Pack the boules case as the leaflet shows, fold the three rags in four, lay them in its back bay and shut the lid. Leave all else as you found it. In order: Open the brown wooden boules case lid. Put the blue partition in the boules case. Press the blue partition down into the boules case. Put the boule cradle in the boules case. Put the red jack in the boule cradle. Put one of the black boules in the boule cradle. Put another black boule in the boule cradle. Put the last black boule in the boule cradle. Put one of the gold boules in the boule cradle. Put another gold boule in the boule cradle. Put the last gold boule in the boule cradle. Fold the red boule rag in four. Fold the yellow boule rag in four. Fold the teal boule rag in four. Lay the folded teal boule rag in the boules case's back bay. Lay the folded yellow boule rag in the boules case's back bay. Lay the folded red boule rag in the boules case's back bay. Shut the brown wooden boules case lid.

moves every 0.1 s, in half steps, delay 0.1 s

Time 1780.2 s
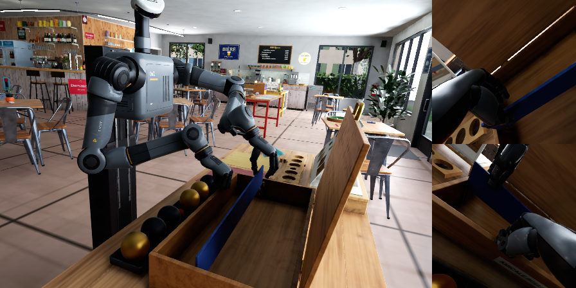C516 R512607473503600500591498459000t537565602i525543564m506540565r487537560e403584474 L545594486502600500409502541022t516473624i525435625m506435625r486435621e525524587

L557504481t501498500
L519506493e501498496
L452506520e500502523
L493506505t501492499e500500506
L564504477t500498500e499496475
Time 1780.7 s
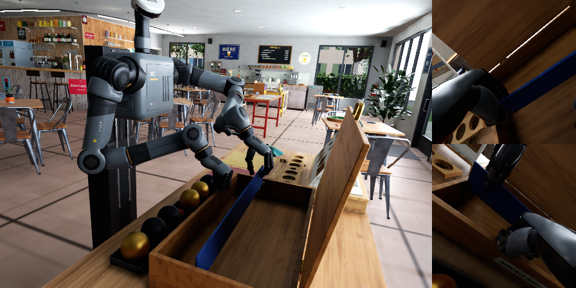C516 R512607473503600500591498459000t537565601i525543564m506540565r487537560e403584474 L546594486502600500409502541021t517472624i525434625m506435625r486435621e525525587

L517500489e501494496
L445496518t501493499
L486498503t501491498
L560500478t500497499
L519502493t500499500e501496496
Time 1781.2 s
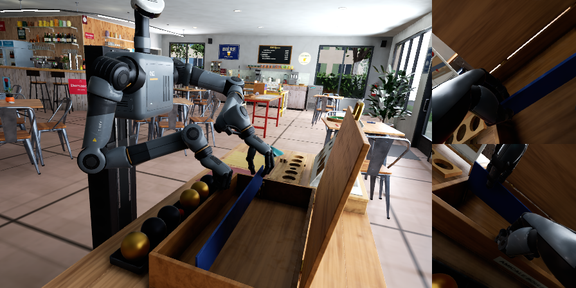C516 R512607473502600500591498459000t537565601i525544564m506540565r487537560e403584474 L550593484501600500409501541026t516477624i525434625m506435625r486435621e525525585

L449502525e501496527
L491502505t501492499e501498508
L559498474t500498500e501496472
L515498488e501496491
L445498518t501494499e501500525
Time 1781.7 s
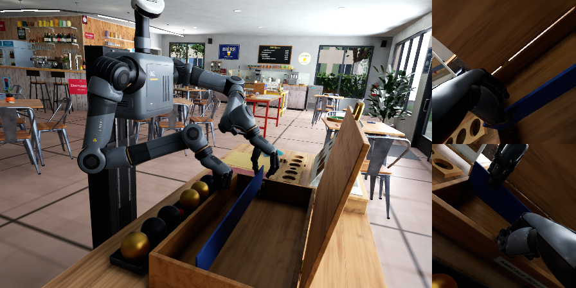C516 R512607473503600500591498459000t537565602i525544564m506540565r487537560e403584474 L549592484502600500409501541027t516478625i525434625m506435625r486435621e525524585

L486504503t501492498e499502504
L559504474t500498499e499500473
L516508492e500500494
L448508527
L491508510t501493499
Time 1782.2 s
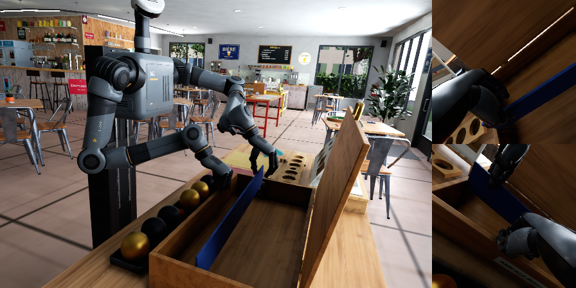C516 R512607473503600500591498459000t537565602i525543564m506540565r487537560e403584474 L545593486502600500409502541022t516473624i525435625m506435625r486435621e525524587

L564504477t500498500
L522502490e501496491
L449500518e502494523
L487500500t502492499e501498502
L554500472t501498500e499498473
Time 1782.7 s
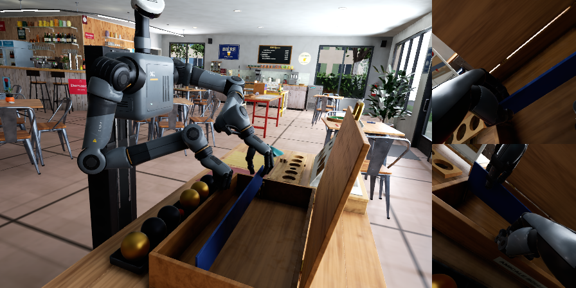C516 R512607473503600500591498459000t537565601i525544564m506540565r487537560e403584474 L546593486502600500409502541021t517472624i525434625m506435625r486435621e525524586

L515506488e499500492
L448508521e500504523
L488510507t501492499e500504511
L560504476t500498499e499500475
L517502489e500498494
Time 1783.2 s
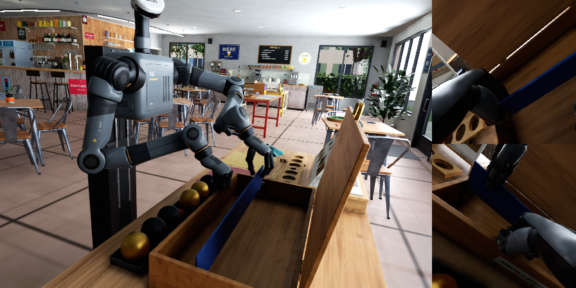C516 R512607473502600500591498459000t537565601i525544564m506540565r487537560e403584474 L550594484502600500409501541025t516476624i525434625m506435625r486434621e525524584

L449500518e500502523
Rt497500501 L490500502t501494499e500498506
L559500474
L517500489
Rt498500501 L448500521
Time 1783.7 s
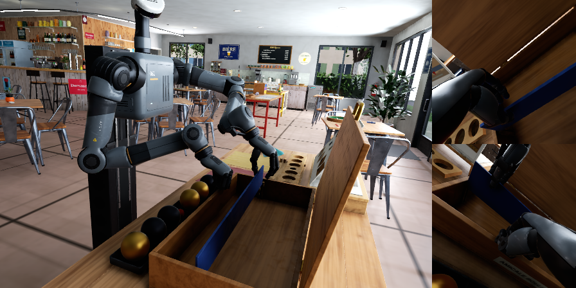C516 R512607473503600500591498459000t537565602i525543564m506540565r487537560e403584474 L549593483501600500409501541026t516477624i525434625m506435625r486435621e525524584

L492504507e501498508
L567504478e500494477
L524502491e501496496
L454498519e501500525
L492500503t501491499e500500506
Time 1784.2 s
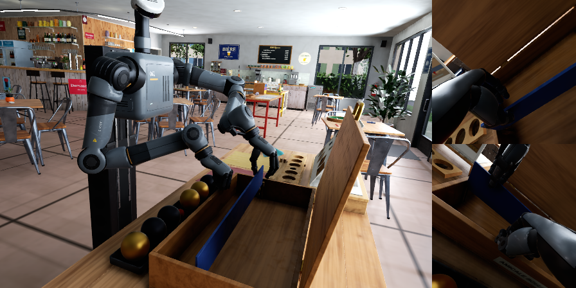C516 R512607473503600500591498459000t537565601i525543564m506540565r487537560e403584474 L545593485502600500409502541022t517473624i525435625m506435625r486435621e525524586

L561500474t500498500e499498473
Rt498500501 L516502490e500498494
L448502521e501500527
L488504507t502490499e501502508
L556502478t500497500e499498475
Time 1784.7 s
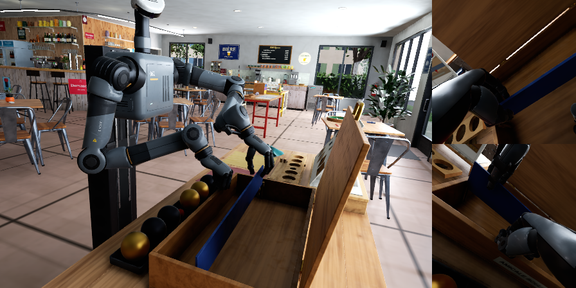C516 R512607473503600500591498459000t537565601i525543563m506540565r487537560e403585474 L546593485502600500409502541020t517472624i525435625m506435625r486435621e525524586

L516504492t500499500e500498494
L449504523t501494499e500502530
Rt498501501 L493506509t501492498e500504511
L565504481t500498499e500498477
L522506490e500500494
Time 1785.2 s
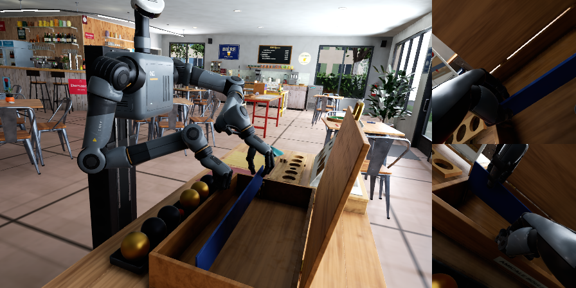C516 R512607473502600500591498459000t537565601i525544563m506540565r487537560e403584474 L550593484501600500409501541027t516478624i525434625m506435625r486435621e525524584

L453502517e500502523
L492502501t501491499e499502504
L560498476t501498500e499498475
L517500489e501496496
L449500518t501492499e501500521
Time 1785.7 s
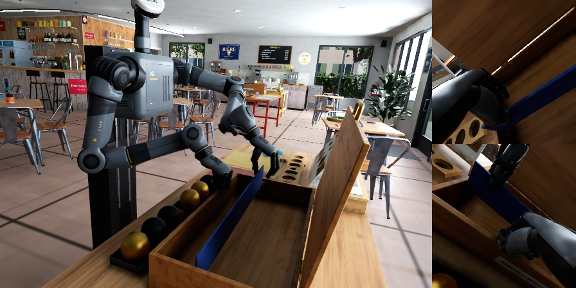C516 R512607473503600500591498459000t537565602i525544564m506540565r487537560e403584474 L550593483502600500409501541028t516479624i525435625m506435625r486435621e525524584

L486506503t501490499e500500506
L561504476t500497500
L537504485t500499500
L479502512t501493499
L469504520t502487498
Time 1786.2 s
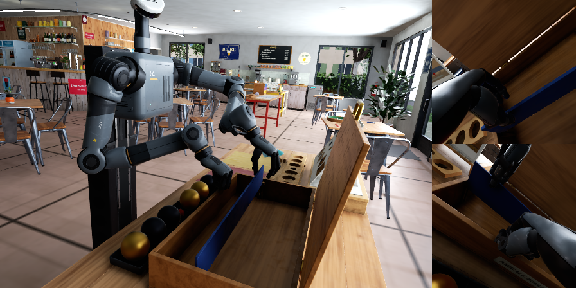C516 R512607473503600500591498459000t537565602i525544564m506540565r487537560e403584474 L548593484502600500409501541024t516475624i525435625m506435625r486435621e525524585

L486502509
Lt500499500
Rt498500501
hold
Lt500501500
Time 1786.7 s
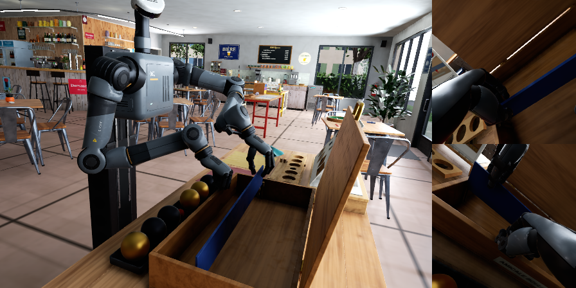C516 R512607473503600500591498459000t537565602i525544564m506540565r487537560e403584474 L546593485502600500409502541020t517471624i525435625m506435625r486435621e525525586

L522504490
L555504476e500492477
L527504486
L449500523
L449500525t501487498
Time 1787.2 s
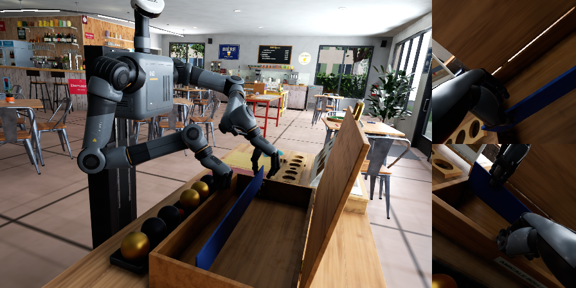C516 R512607473503600500591498459000t537565602i525543564m506540565r487537560e403584474 L546593485502600500409501541024t517475624i525435625m506435625r486435621e525524586

L539496484t500495499e501494485
L554500474t500499500
L469502507
L456508518t502492499
L539510486e499498485
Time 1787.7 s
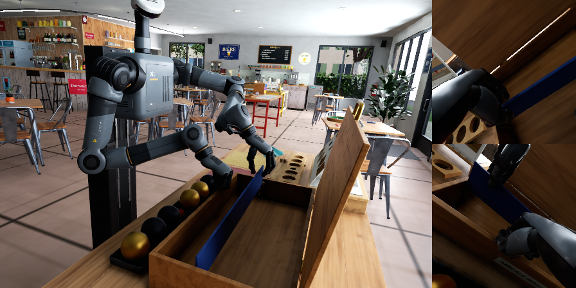C516 R512607473503600500591498459000t537565601i525543564m506540565r487537560e403585474 L544593486502600500409502541022t517472624i525434625m506434625r486434621e525524587

L555508480t500499500
Rt498500501 L465504515
L451506522t501491499
L531504485
L546504475t500499500
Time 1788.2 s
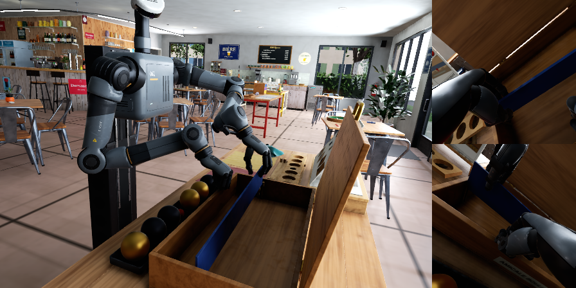C516 R512607473502600500591498459000t537565601i525544563m506540565r487537560e403584474 L547594485502600500409502541020t517471624i525434625m506435625r486434621e525525585

L463502509e501496515
L452502520t501494499
L538504486
L552508479t500499500i500503499
L471504515e501498515
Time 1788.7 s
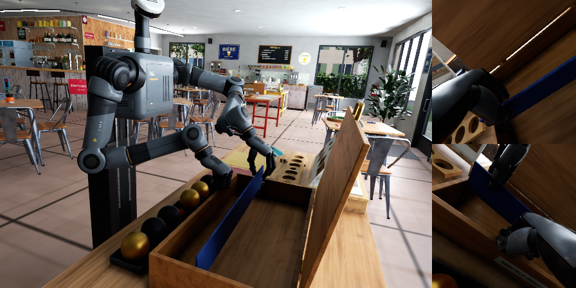C516 R512607473502600500591498459000t537565601i525544564m506540565r487537560e403584474 L549594483501600500409501541025t516476624i525435625m506435625r486434621e525525584

L455500523t501495499
L536498487
L553500477
L474498510e501496515
L460498519
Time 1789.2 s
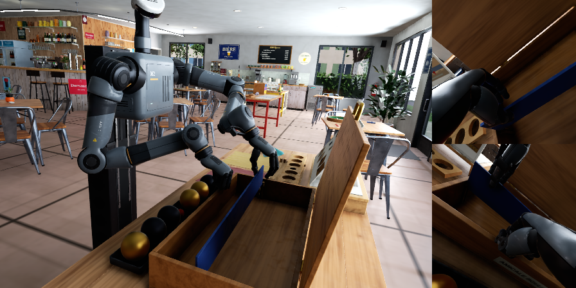C516 R512607473503600500591498459000t537564602i525543564m506540565r487537560e403584474 L546593485502600500409501541022t517474624i525435624m506435625r486434621e525524586

L538500486
Rt498501501 L552500479i500501500
L469500513e501496521
L457500522t501493499
L541498483
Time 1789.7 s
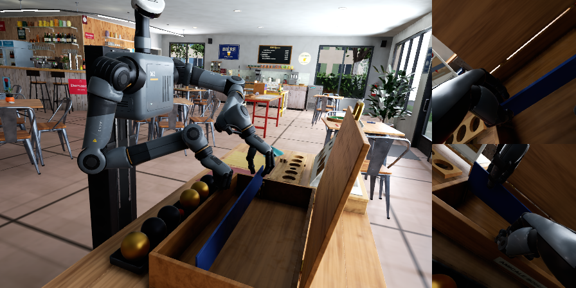C516 R512607473503600500591498459000t537565602i525543564m506540565r487537560e403584474 L544592486502600500409502541022t517472623i525434625m506434625r486434621e525524587

L556498473t500499500
L471500508e501496515
L458502519t502491499
L541504485
L558504477t500499500
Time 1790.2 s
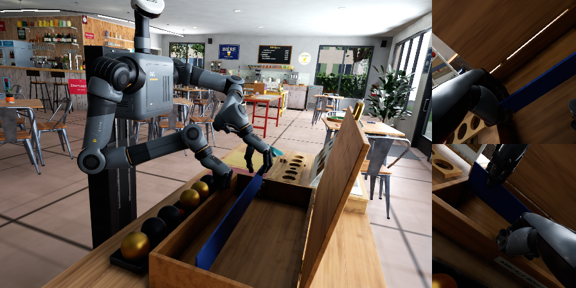C516 R512607473503600500591498459000t537566601i525544564m506540565r487537560e403585474 L549592485502600500409502541021t517472624i525435625m506435625r486435621e525524585

Rt498500501 L466504512e500498519
L454506521t501489499
L536508487t501495499
L553506477t500499500
L469504507e500498513
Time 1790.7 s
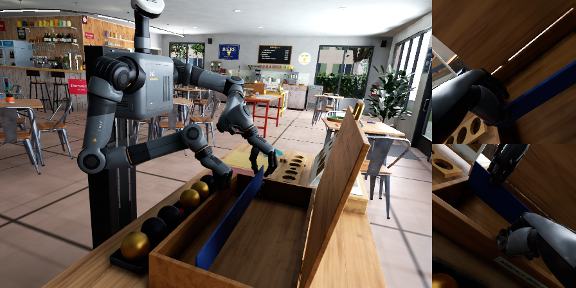C516 R512607473502600500591498459000t537565602i525544564m506540565r487537560e403584474 L550593483501600500409501541028t515480625i525435625m506435625r486435621e525524584

Rt498500501 L457502516t501490499
L539500484t501495499
L556500478t500499499
L470502511e501498515
L457506522t502489499e501498527
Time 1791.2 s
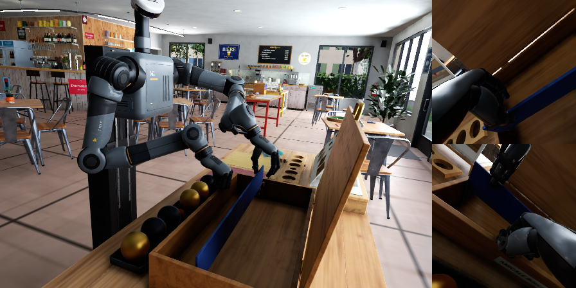C516 R512607473503600500591498459000t537564602i525543564m506540565r487537560e403584474 L547592484502600500409501541024t516475624i525435625m506435625r486435621e525523585

L535510490e500500487
L551510482t500499500
L463508515
L452506521t501491498
L540504481t501496499e500496481
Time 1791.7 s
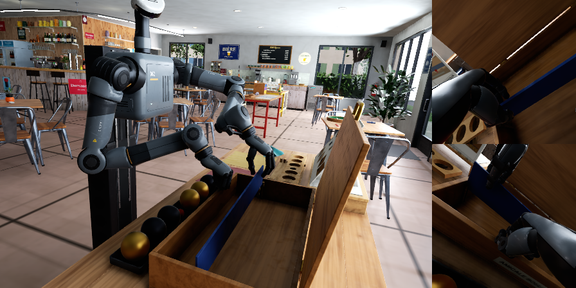C516 R512607473503600500591498459000t537565602i525543564m506540565r487537560e403584474 L544593487502600500409502541022t517472624i525434625m506434625r486434621e525524587

L555504470t500499500e500494470
L463502505e500500513
L449504516t502490499
L532506484
L551506477t501499500
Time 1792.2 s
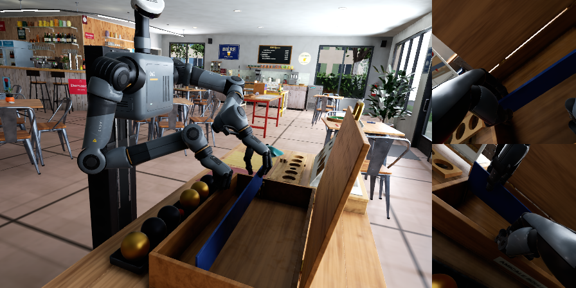C516 R512607473502600500591498459000t537565601i525544564m506540565r487537560e403584474 L548594484502600500409502541020t517471623i525435625m506435625r486435621e525524584

L471502515e501496521
L460500525t501492499
L546502487t500497499
L560502476t500499500
L469502509e501496515
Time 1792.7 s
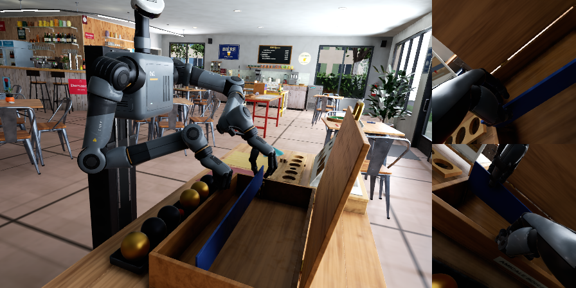C516 R512607473502600500591498459000t537565602i525544564m506540565r487537560e403584474 L551594483501600500409501541030t515481624i525435625m506435625r486435621e525524583

L452502520t501489499
L529506487
L550506480t500499500
L470506511
L461506521t502492499
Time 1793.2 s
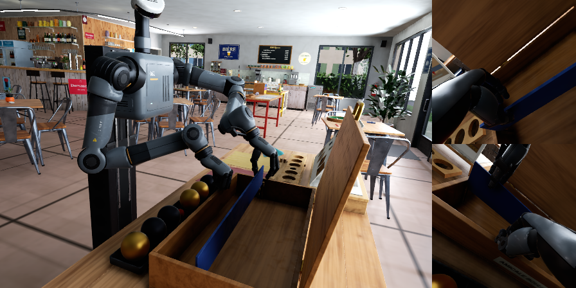C516 R512607473503600500591498459000t537564602i525543564m506540565r487537560e403584474 L547594485502600500409501541023t516474624i525435625m506435625r486435621e525525586

L542504487t501496499e501492485
L558502479t500499500e501490478
L471500513e501494521
L457502522t501489498e501502525
L538504488e500500487
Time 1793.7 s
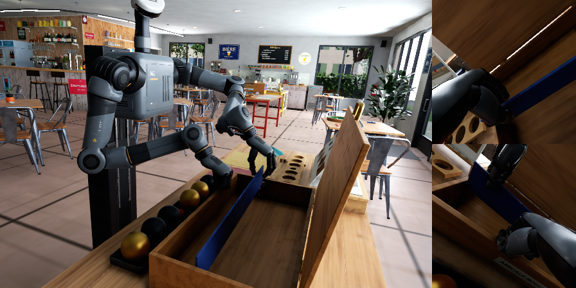C516 R512607473503600500591498459000t537565601i525543564m506540565r487537560e403584474 L545594486502600500409502541021t517473624i525435625m506435625r486435621e525524587

L569506473t500499500
L507504495
L468506518t502486499
Rt497500501 L475506513t502487498
Lt501496499
